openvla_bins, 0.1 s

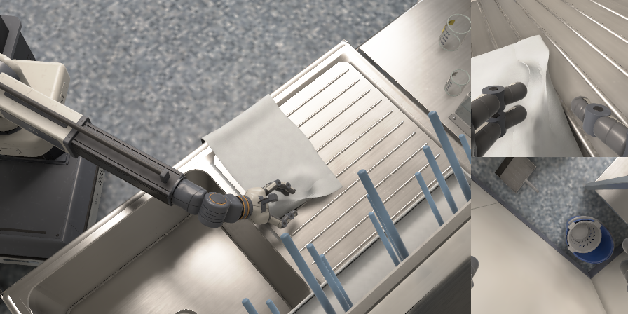R -841 346 1378, 0 41 91, 100 8 -4, 126, tips 0 -75 146, 12 74 147, -12 74 147. L 142 120 1580, 79 -2 61, 20 95 -22, 39, tips 0 28 145, 12 -28 146, -12 -28 146. Camera 2418, 0 -41 -91

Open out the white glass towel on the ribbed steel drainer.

128 128 128 128 128 128 255 128 128 128 128 128 128 128 128 128 128 129 131 128 128 128 79 128 128 128 128 128 128 128 128 128
